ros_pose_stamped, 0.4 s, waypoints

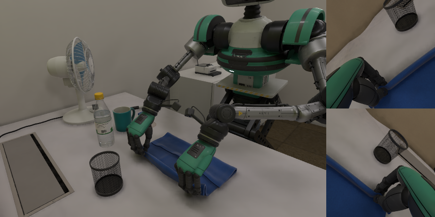R 624 -68 27, 0 0 -100, 100 5 0, 0, tips 16 38 124, 22 52 126, 8 51 125, -12 47 122, -28 49 110. L 631 149 26, 0 1 -100, -100 9 0, 0, tips 15 -35 124, 22 -48 125, 4 -47 125, -12 -47 122, -28 -49 110. Camera 957 419 441, -61 -68 -39, -73 68 -3
right_pose: {position: {x: 0.6238, y: -0.0678, z: 0.0274}, orientation: {x: -0.688, y: -0.725, z: -0.002, w: 0.001}}
right_gripper: {position: 0.0000}
right_thumb: {thumb_x: 0.0162, thumb_y: 0.0376, thumb_z: 0.1243}
right_index: {index_x: 0.0220, index_y: 0.0516, index_z: 0.1257}
right_middle: {middle_x: 0.0080, middle_y: 0.0507, middle_z: 0.1252}
right_ring: {ring_x: -0.0123, ring_y: 0.0469, ring_z: 0.1218}
right_little: {little_x: -0.0280, little_y: 0.0489, little_z: 0.1096}
left_pose: {position: {x: 0.6313, y: 0.1485, z: 0.0256}, orientation: {x: -0.674, y: 0.739, z: 0.002, w: 0.002}}
left_gripper: {position: 0.0000}
left_thumb: {thumb_x: 0.0148, thumb_y: -0.0347, thumb_z: 0.1238}
left_index: {index_x: 0.0215, index_y: -0.0484, index_z: 0.1251}
left_middle: {middle_x: 0.0045, middle_y: -0.0474, middle_z: 0.1253}
left_ring: {ring_x: -0.0123, ring_y: -0.0471, ring_z: 0.1220}
left_little: {little_x: -0.0276, little_y: -0.0486, little_z: 0.1095}

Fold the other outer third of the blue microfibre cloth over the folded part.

right_pose: {position: {x: 0.5787, y: -0.0670, z: 0.0655}, orientation: {x: -0.689, y: -0.724, z: -0.005, w: -0.001}}
right_gripper: {position: 0.0005}
right_thumb: {thumb_x: 0.0213, thumb_y: 0.0806, thumb_z: 0.0989}
right_index: {index_x: 0.0181, index_y: 0.0277, index_z: 0.1127}
right_middle: {middle_x: 0.0047, middle_y: 0.0381, middle_z: 0.1182}
right_ring: {ring_x: -0.0123, ring_y: 0.0468, ring_z: 0.1217}
right_little: {little_x: -0.0279, little_y: 0.0488, little_z: 0.1096}
left_pose: {position: {x: 0.5855, y: 0.1501, z: 0.0618}, orientation: {x: -0.673, y: 0.739, z: 0.002, w: 0.000}}
left_thumb: {thumb_x: 0.0207, thumb_y: -0.0774, thumb_z: 0.0997}
left_index: {index_x: 0.0176, index_y: -0.0233, index_z: 0.1110}
left_middle: {middle_x: 0.0057, middle_y: -0.0356, middle_z: 0.1182}
left_ring: {ring_x: -0.0123, ring_y: -0.0479, ring_z: 0.1219}
left_little: {little_x: -0.0275, little_y: -0.0486, little_z: 0.1095}
